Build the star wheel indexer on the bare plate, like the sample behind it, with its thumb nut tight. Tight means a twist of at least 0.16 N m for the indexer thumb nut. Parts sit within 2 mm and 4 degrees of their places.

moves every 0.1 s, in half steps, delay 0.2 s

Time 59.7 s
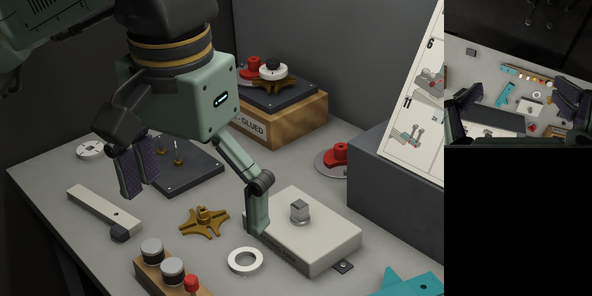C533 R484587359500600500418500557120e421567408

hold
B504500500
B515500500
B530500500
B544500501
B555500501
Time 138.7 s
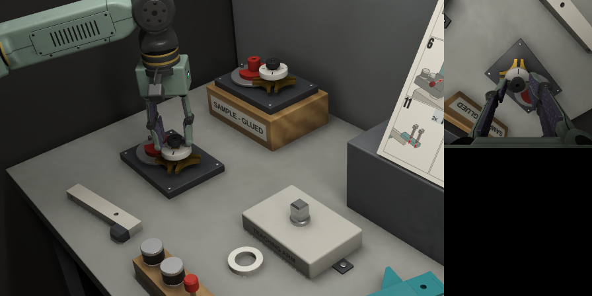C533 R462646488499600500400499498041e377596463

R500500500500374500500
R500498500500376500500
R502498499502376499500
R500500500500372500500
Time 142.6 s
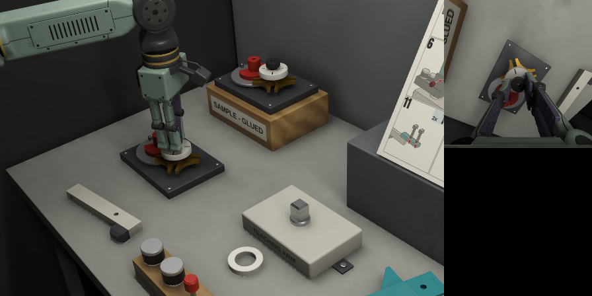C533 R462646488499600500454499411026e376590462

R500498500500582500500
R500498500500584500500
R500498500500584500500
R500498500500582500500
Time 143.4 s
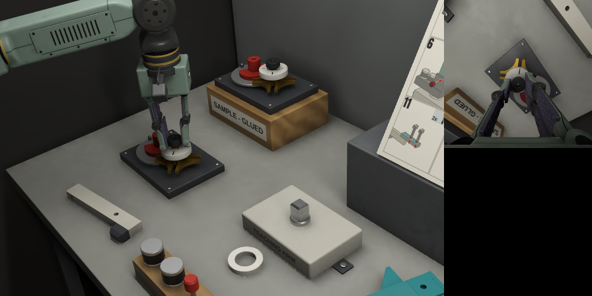C533 R462646488499600500401499510026e377595462

R500498500500582500500
R498498501500572500500
R498498501500544500500
hold
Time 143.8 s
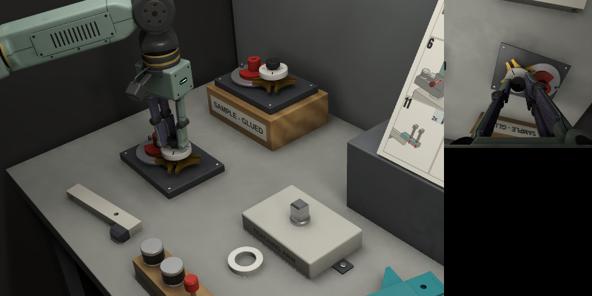C533 R462646488500600501423499564026e376597463

hold
R500500500500500500515
hold
hold
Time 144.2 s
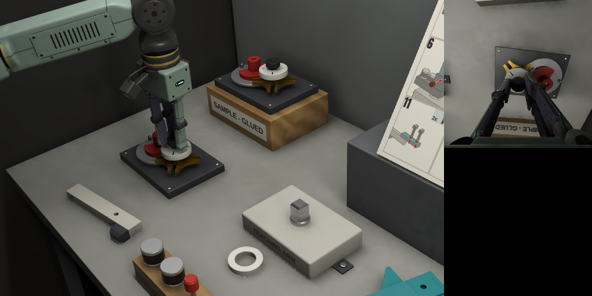C533 R462646488500600501432499573026e376598463

hold
hold
hold
R500500500500484500500
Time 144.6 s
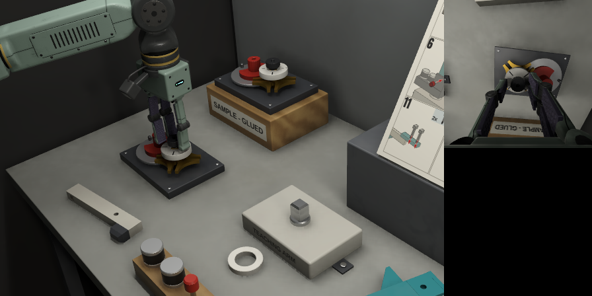C533 R462646488500600501432499574041e376597463

R500500500500440500500
R500500500500398500500
R499500498500380500500
R499500498500374500500
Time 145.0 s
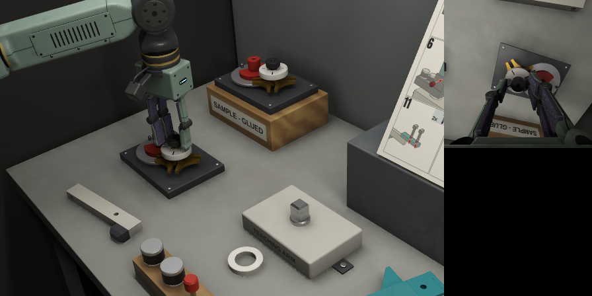C533 R462646488500600501415499552041e376597463

R500498500500378500500
R498500501500376500500
R498500501500376500500
R500500500500374500500
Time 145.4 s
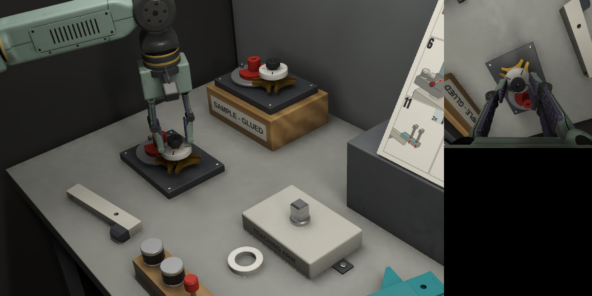C533 R462646488499600500406499467041e376593462

R500498500500374500500
R500500500500374500500
R500500500502376499500
R500500500502374499500
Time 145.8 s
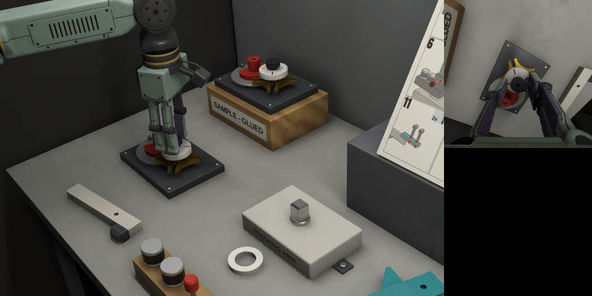C533 R462646488499600499468499405041e377589461

R500500500500374500500
R500500500500392500500
R500500500500434500500
hold
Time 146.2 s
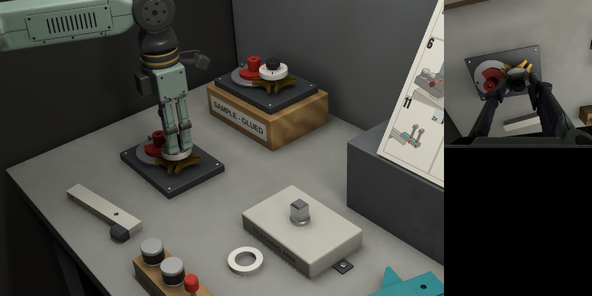C533 R462646488500600499553500415041e376584460

hold
hold
hold
R500500500500500500460
hold
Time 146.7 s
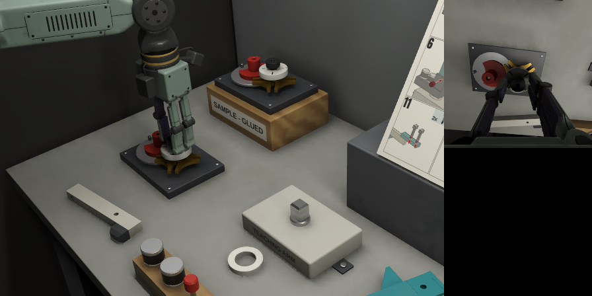C533 R462646488500600499568500427041e376582460

hold
hold
hold
hold
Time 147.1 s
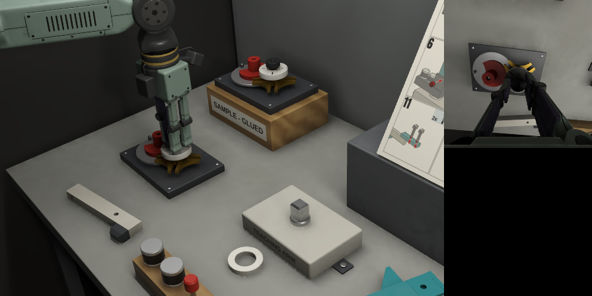C533 R462646488500600499568500427027e376582460

hold
hold
hold
hold
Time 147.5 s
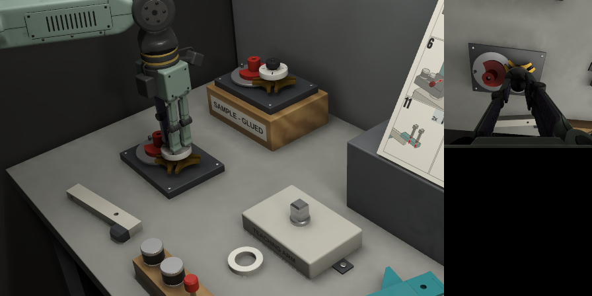C533 R462646488500600499568500427026e376582460

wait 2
R500498500499510498500
R500500500499540498500
R500500500500568500500
R503500500500582500500
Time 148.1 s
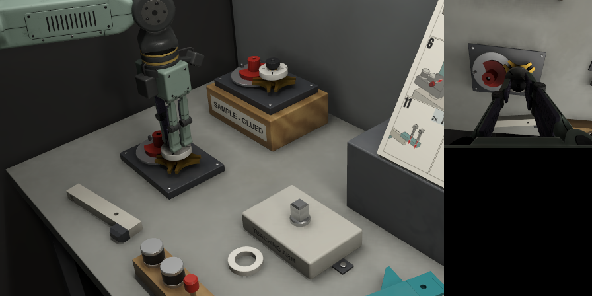C533 R462646488500600499566499425026e376582460

R500498500500584500500
R500498500499584498500
R500498500499582498500
R500498500500582500500
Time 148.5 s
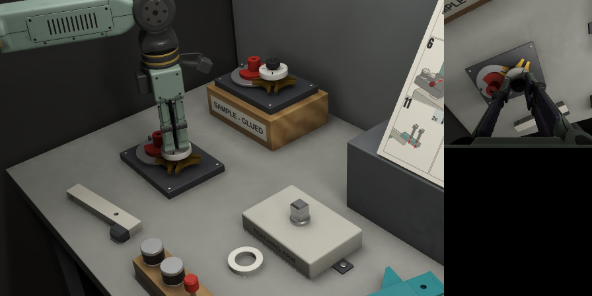C533 R462646488499600500518500402026e376585460

R500498500500582500500
R500498500500582500500
R500498500500582500500
R500498500500584500500
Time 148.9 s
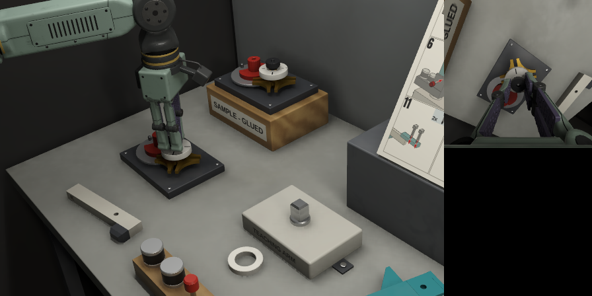C533 R462646488499600500460500408026e376589461

R500498500500582500500
R500498500500584500500
R500498500498584501500
R500498500500582500500
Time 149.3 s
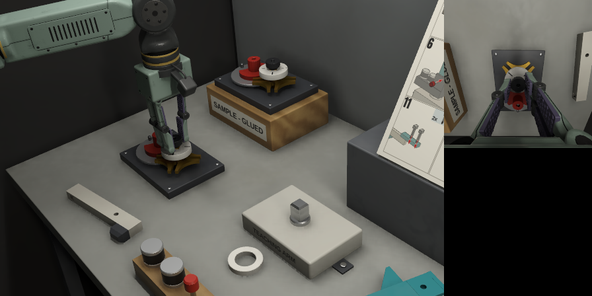C533 R462646488500600500416500446026e376591462

R500498500500582500500
R500498500500584500500
R500498500500582500500
R500498500500582500500
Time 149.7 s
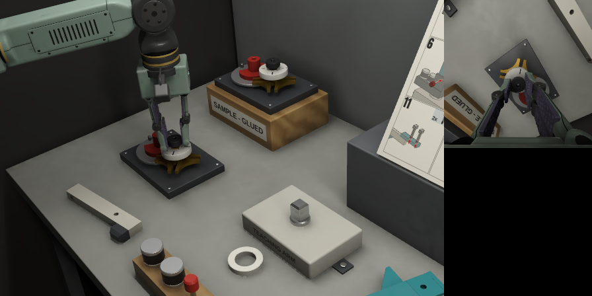C533 R462646488500600500400500504026e376594462

R500498500501582502500
R500498500501574502500
R500498500500544500500
hold
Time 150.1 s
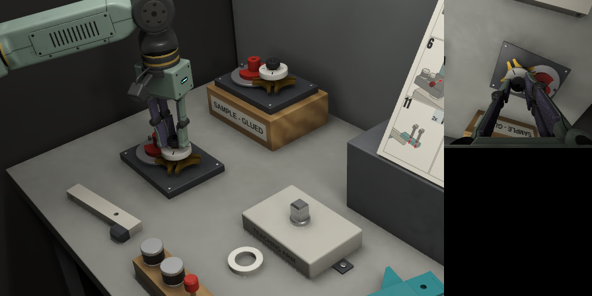C533 R462646488500600501419500559026e376596463

hold
R500500500500500500515
hold
hold
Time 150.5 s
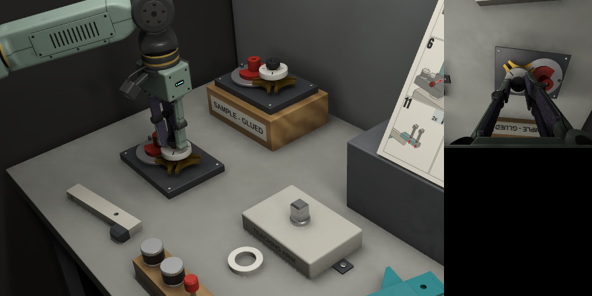C533 R462646488500600501432500573026e376597463

hold
hold
hold
hold
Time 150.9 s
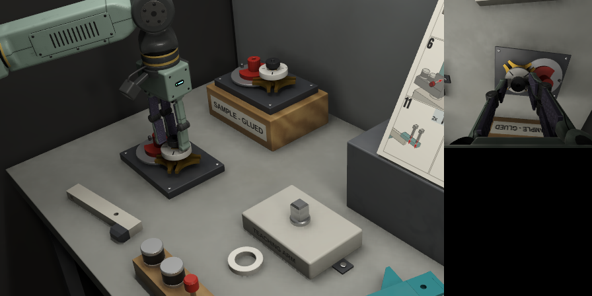C533 R462646488500600500432500574041e376597463

R500500500500486500500
R500500500500440500500
R499500498500398500500
R499500498500378500500
R500498500500374500500
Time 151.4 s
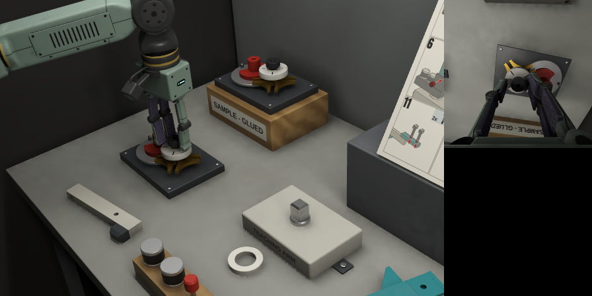C533 R462646488500600501421500561041e376596463

R498498501500376500500
R498500501500376500500
R500500500500376500500
R500500500500374500500
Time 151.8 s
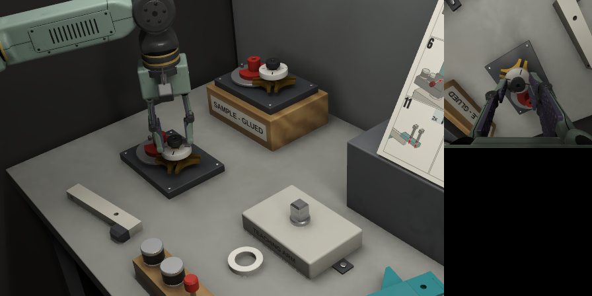C533 R462646488499600501403499477041e376592462

R500500500500376500500
R500500500502374499500
R500498500502376499500
R500500500500376500500
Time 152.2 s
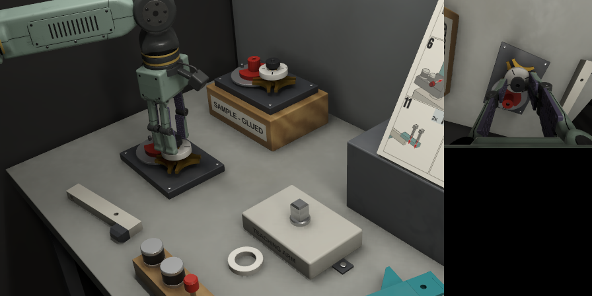C533 R462646488499600500458499409041e376588461

R498500501500376500500
R500500500500390500500
R500500500500432500500
hold
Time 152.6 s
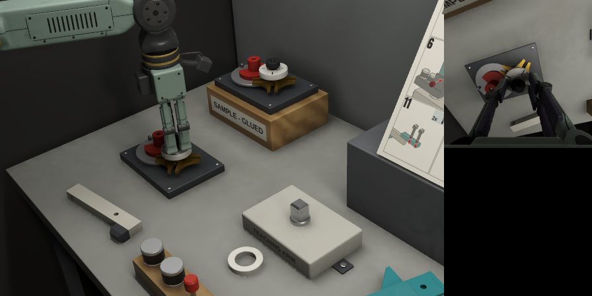C533 R462646488499600500543500410041e377583460

R500500500
hold
hold
R500500500500500500460
hold
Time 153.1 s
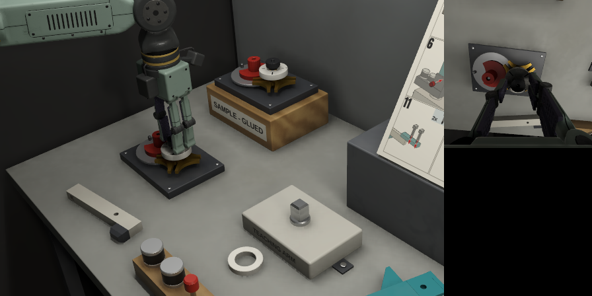C533 R462646488499600500568500427041e377581459

hold
hold
hold
hold
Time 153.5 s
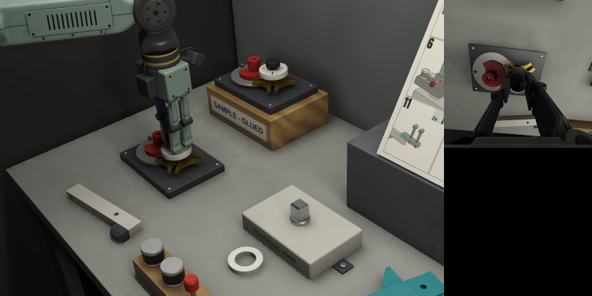C533 R462646488499600500568500427027e377581459

hold
hold
hold
hold
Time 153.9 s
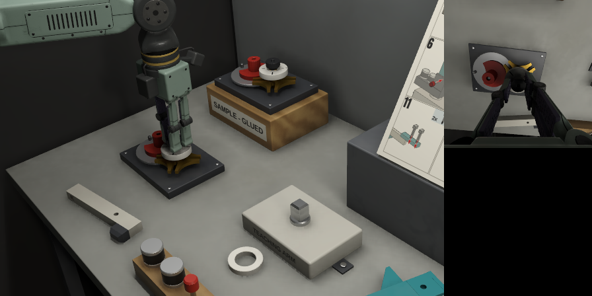C533 R462646488499600500568500427026e377581459

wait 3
R500500500500510500500
R500500500500540500500
R500500500500568500500
R502500499500580500500
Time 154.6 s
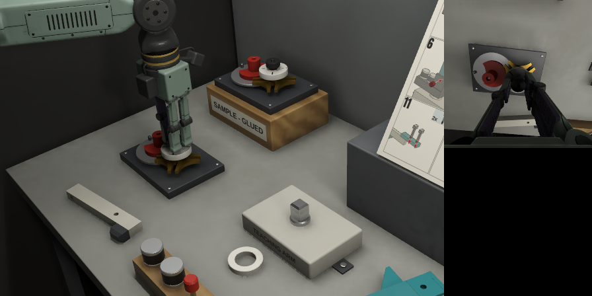C533 R462646488499600500566500425026e377581459

R500500500500584500500
R500500500500584500500
R500500500500584500500
R500500500500584500500
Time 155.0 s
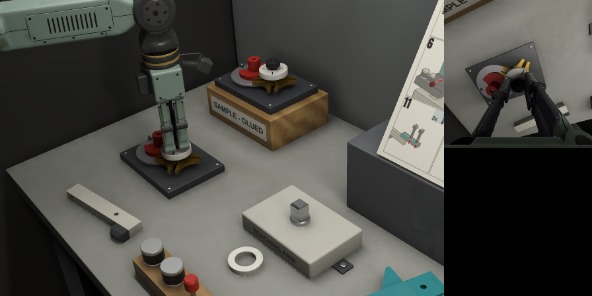C533 R462646488499600500519500402026e377584460

R500500500500582500500
R500500500500582500500
R500500500500582500500
R500500500500584500500
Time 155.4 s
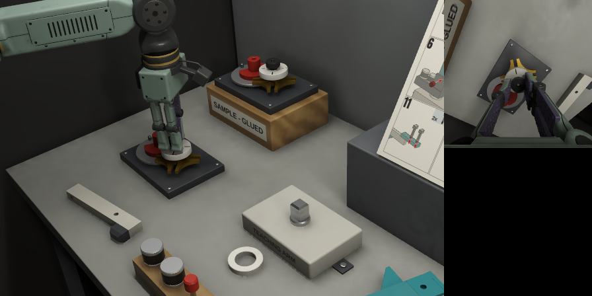C533 R462646488500600500460500408026e376587461

R500500500500582500500
R500500500500582500500
R500500500500584500500
R500500500500582500500
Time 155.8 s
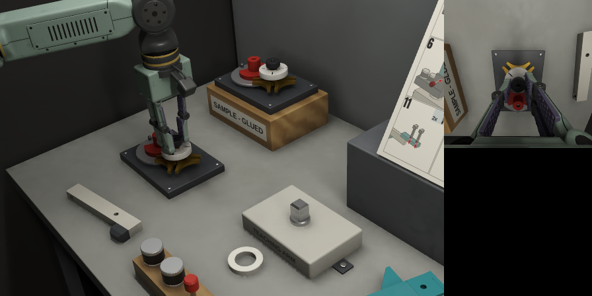C533 R462646488500600500415500447026e376591462

R500500500500582500500
R500500500500584500500
R500500500500582500500
R500500500500582500500
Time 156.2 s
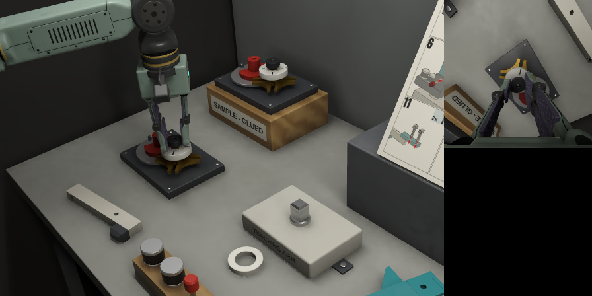C533 R462646488500600500400500504026e376593462

R500500500500582500500
R500500500500574500500
R500500500500544500500
hold
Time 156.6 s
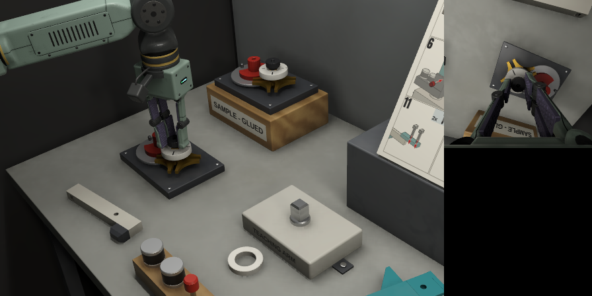C533 R462646488500600500419500559026e376596462

hold
R500500500500500500515
hold
hold
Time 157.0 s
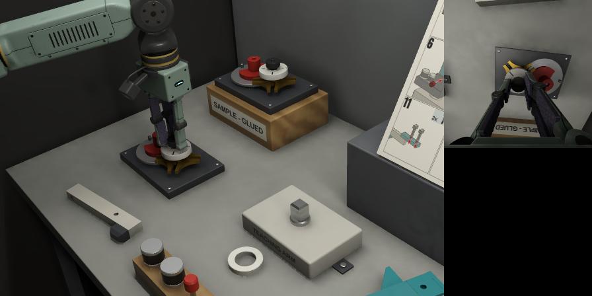C533 R462646488500600500432500574026e376596462

hold
hold
hold
R500500500500486500500
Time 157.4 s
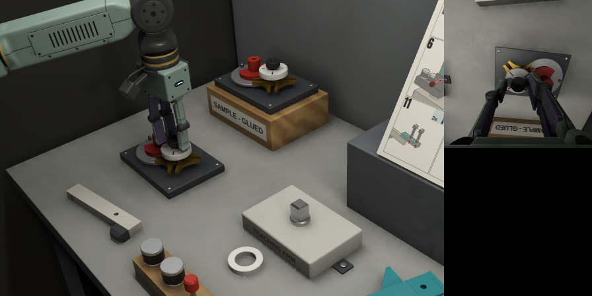C533 R462646488500600500433500574041e376596462

R500500500500440500500
R500500500500398500500
R500500500500378500500
R498500501500374500500
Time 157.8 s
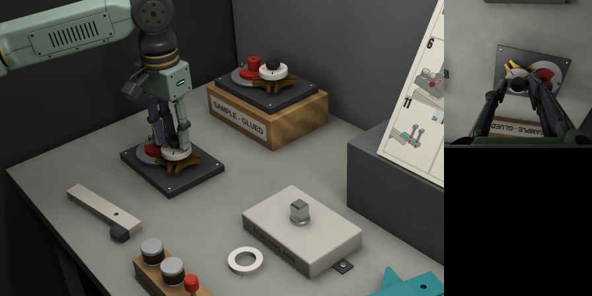C533 R462646488500600500421500561041e376596462

R498500501500374500500
R500498500500374500500
R499498498500374500500
R500500500500376500500
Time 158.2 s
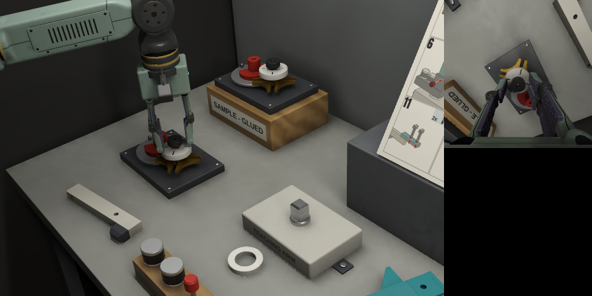C533 R462646488500600501402500478041e376592462

R500502500500376500500
R501500502500376500500
R500500500502374499500
R500498500500376500500
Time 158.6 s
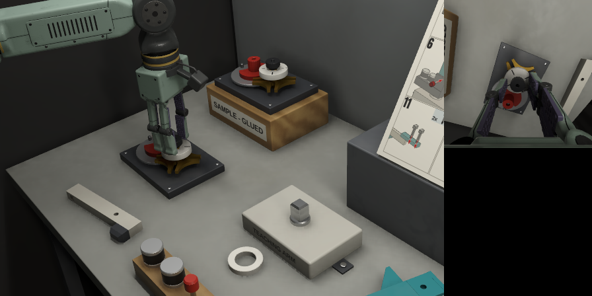C533 R462646488499600500456500410041e376587461

R498498501500378500500
R498500501500390500500
R499500498500436500500
R500500497500478500500
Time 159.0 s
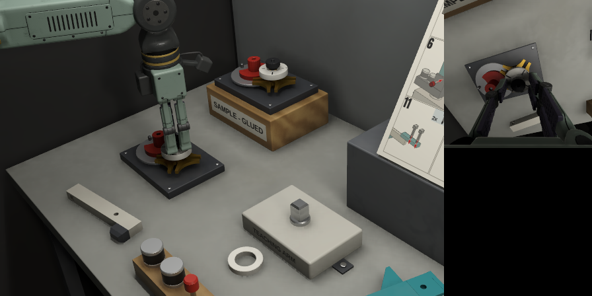C533 R462646488499600500544500410041e377581459

hold
R501500502
hold
hold
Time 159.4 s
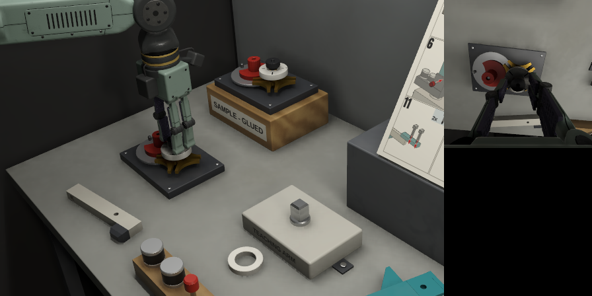C533 R462646488499600500568500426041e377579459

R500500500500500500460
hold
hold
hold
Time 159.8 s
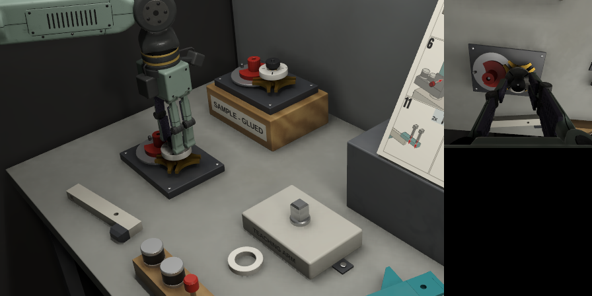C533 R462646488499600500567500426040e377579459

hold
hold
hold
hold
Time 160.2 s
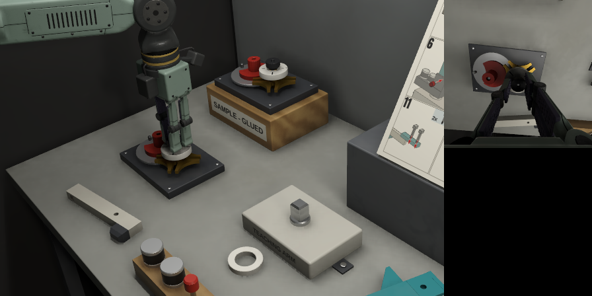C533 R462646488499600500567500426026e377579459

hold
hold
hold
hold
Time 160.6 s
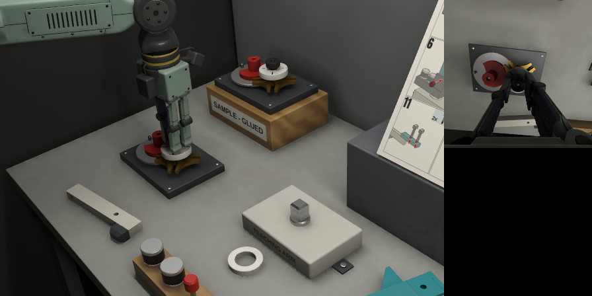C533 R462646488499600500568500426026e377579459

hold
R500500500500506500500
R500500500500522500500
R500500500500538500500
R500500500500542500500
R500500500500526500500
hold
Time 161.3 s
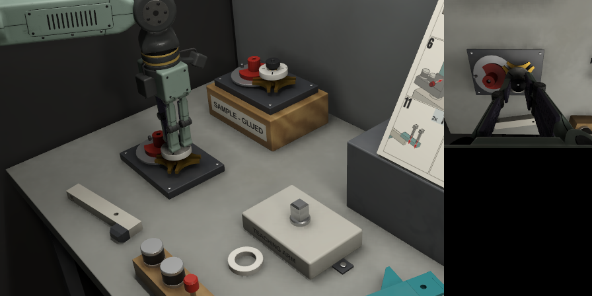C533 R462646488499600500556500417026e377580459

hold
R500500500500500500515
hold
hold
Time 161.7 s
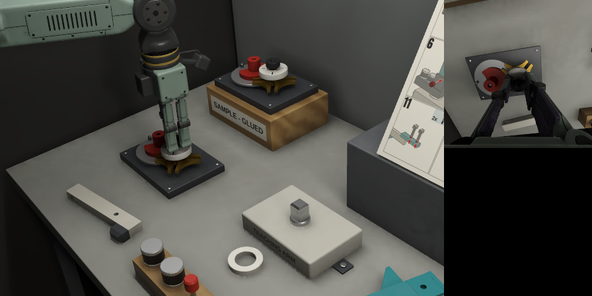C533 R462646488499600500547500412026e377581459

hold
hold
hold
R500500500500500500460
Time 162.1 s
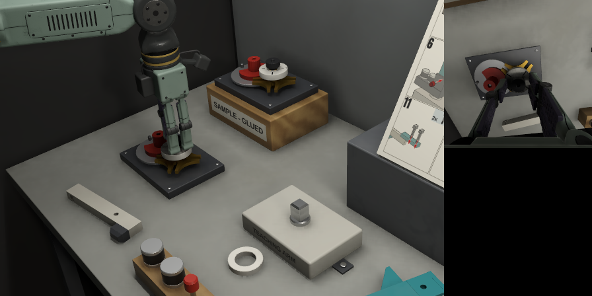C533 R462646488499600500547500411041e377581459

hold
hold
hold
hold
hold
